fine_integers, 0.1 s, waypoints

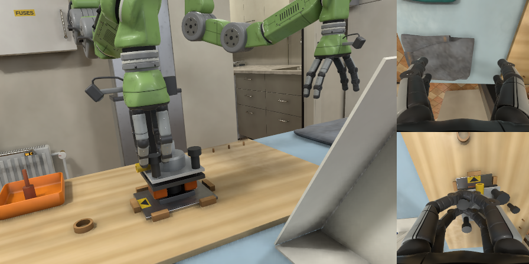R 610 -175 117, 0 0 -100, -99 11 0, 0, tips 19 -4 146, 18 5 146, -18 4 146, -18 -5 145. L 478 386 153, 0 0 -100, 0 -100 0, 126, tips 18 74 147, 18 -74 147, -18 -74 147, -18 74 147. Base. Camera 1091 -290 280, -89 38 -25, 41 91 -9
60992,-17487,11668,-20977,23371,50,0,1863,-376,14579,1842,497,14607,-1842,425,14602,-1842,-456,14545,47804,38599,15304,31412,2,-30,12610,1842,7400,14657,1842,-7407,14654,-1842,-7406,14654,-1842,7408,14653,0,0,0

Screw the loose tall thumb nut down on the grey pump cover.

61040,-17500,11727,-14581,27819,44,13,1882,2975,12024,1842,-4096,10617,-1842,-4144,10522,-1842,3923,10675,47831,38617,15303,31416,7,-13,12610,1842,7402,14656,1842,-7410,14652,-1842,-7410,14652,-1842,7410,14652,-35,-20,0
